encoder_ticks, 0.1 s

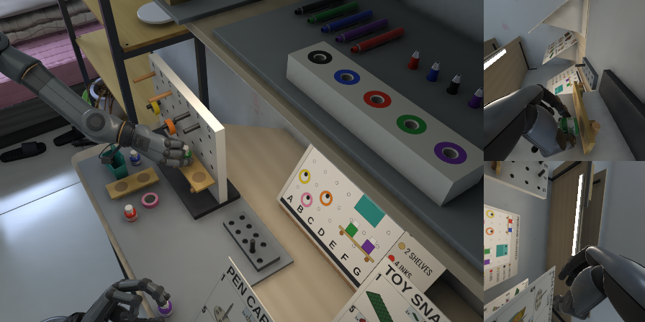R joints 25 87 -81 116 -72 -94 98, 488 -360 179, 79 -61 -1, 40 50 77, 27, tips 17 25 123, 26 69 125, 6 68 125, -13 40 67. L joints 68 54 -91 94 -33 -23 62, 682 26 138, 85 5 -52, -19 96 -22, 13, tips 17 -26 123, 25 -66 125, 6 -45 63, -14 -43 56. Torso joints 731. Camera 476 -727 921, 30 62 -73, 90 -44 0
2336,3043,1127,3367,1228,982,3160,27,17,25,123,26,69,125,6,68,125,-13,40,67,2819,2664,1014,3121,1678,1782,2758,13,17,-26,123,25,-66,125,6,-45,63,-14,-43,56,731

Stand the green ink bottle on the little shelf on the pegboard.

2335,3043,1127,3367,1228,982,3160,27,17,24,123,26,69,125,6,68,125,-13,40,66,2788,2655,1043,3100,1642,1798,2778,0,20,-40,120,24,-53,121,6,-45,63,-14,-43,57,731
